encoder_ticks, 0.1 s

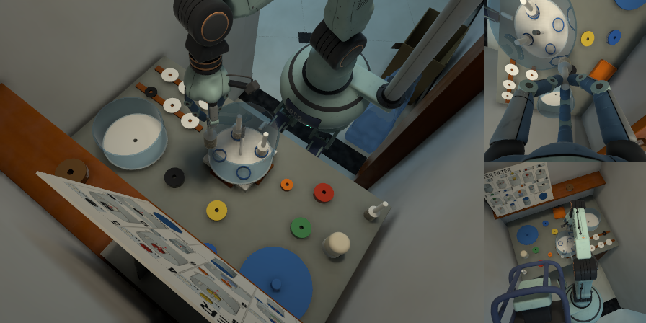R joints 17 -1 93 11 74 -14, 422 -84 275, 10 10 -99, 99 -9 9, 9, tips 0 -13 146, 11 6 147, -10 6 146. Torso joints 155. Base. Camera 713 192 916, -36 -22 -91, -62 79 6
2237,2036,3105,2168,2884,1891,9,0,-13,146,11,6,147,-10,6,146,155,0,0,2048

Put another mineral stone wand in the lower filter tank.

2186,1973,3203,2182,2835,1998,0,0,-3,142,-2,-2,140,1,0,140,155,0,0,2048
